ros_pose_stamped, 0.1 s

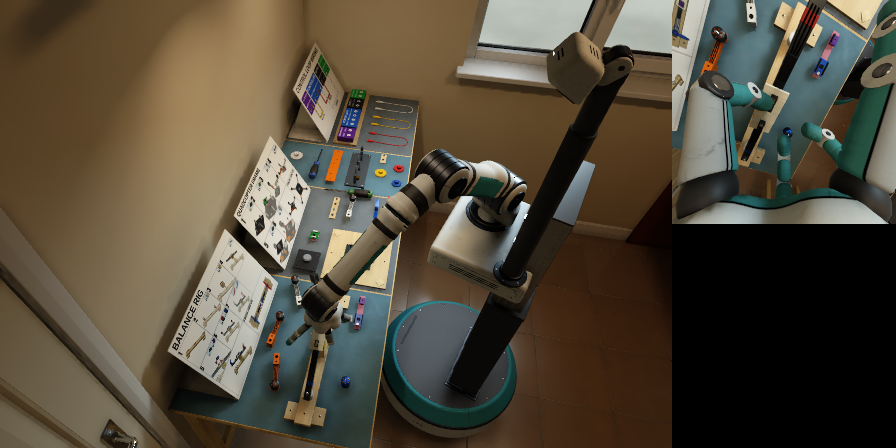R 337 509 207, 15 -32 -94, -97 12 -19, 46, tips 0 -33 134, 112 -36 129, 17 24 133, -18 24 133, -113 -36 129. Base. Camera -18 1058 1378, 33 -56 -76, -86 -52 1
pose: {position: {x: 0.3367, y: 0.5094, z: 0.2071}, orientation: {x: 0.643, y: -0.745, z: 0.170, w: 0.049}}
gripper: {position: 0.0463}
thumb: {thumb_x: 0.0000, thumb_y: -0.0332, thumb_z: 0.1341}
index: {index_x: 0.1124, index_y: -0.0363, index_z: 0.1290}
middle: {middle_x: 0.0175, middle_y: 0.0243, middle_z: 0.1329}
ring: {ring_x: -0.0179, ring_y: 0.0245, ring_z: 0.1329}
little: {little_x: -0.1125, little_y: -0.0365, little_z: 0.1290}
base: {forward: 0.0000, left: 0.0000, turn_left: 0.000}

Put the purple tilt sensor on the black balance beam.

pose: {position: {x: 0.3350, y: 0.4945, z: 0.2169}, orientation: {x: 0.585, y: -0.795, z: 0.154, w: 0.039}}
gripper: {position: 0.0436}
thumb: {thumb_x: 0.0000, thumb_y: -0.0302, thumb_z: 0.1332}
index: {index_x: 0.1125, index_y: -0.0363, index_z: 0.1289}
middle: {middle_x: 0.0179, middle_y: 0.0245, middle_z: 0.1325}
ring: {ring_x: -0.0181, ring_y: 0.0244, ring_z: 0.1326}
little: {little_x: -0.1128, little_y: -0.0366, little_z: 0.1288}
